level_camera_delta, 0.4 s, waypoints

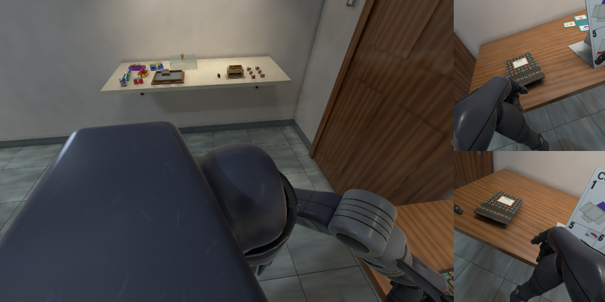R 349 444 -127, -7 93 37, 98 0 18, 66, tips 15 -9 124, 15 102 125, 6 44 74, -10 40 66, -21 39 60. L 315 444 68, 7 92 -38, -98 0 -18, 66, tips 15 9 124, 15 -100 125, 6 -43 74, -10 -41 66, -21 -39 60. Base. Head 80 42. Camera 575, 0 67 74, 100 0 0

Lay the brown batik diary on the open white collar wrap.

R501500500500500500499t500500501i500500500m500500500r500500500l500500500 L501500500500500500501t500500500i500498500m500500499r500500500l501500500 B494559501 E500500
